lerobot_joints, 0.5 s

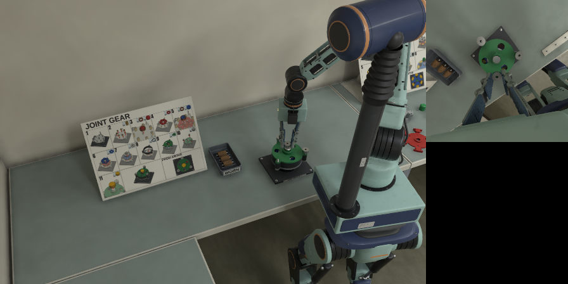R joints 29 32 75 136 -47 45 -86, 294 189 160, 1 0 -100, -24 -97 0, 24. Torso joints 396. Base. Camera -816 629 1224, 73 -11 -67, -16 -99 -2
{"j1.pos": 28.7, "j2.pos": 32.1, "j3.pos": 74.6, "j4.pos": 135.9, "j5.pos": -47.1, "j6.pos": 44.9, "j7.pos": -86.0, "grip.pos": 17, "t1.pos": 395.7, "forward.pos": 0.0, "left.pos": 0.0, "turn_left.pos": 0.0}

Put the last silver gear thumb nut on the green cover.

{"j1.pos": 18.4, "j2.pos": 40.2, "j3.pos": 72.0, "j4.pos": 134.4, "j5.pos": -57.2, "j6.pos": 47.1, "j7.pos": -101.3, "grip.pos": 9, "t1.pos": 395.8, "forward.pos": 0.0, "left.pos": 0.0, "turn_left.pos": 0.0}
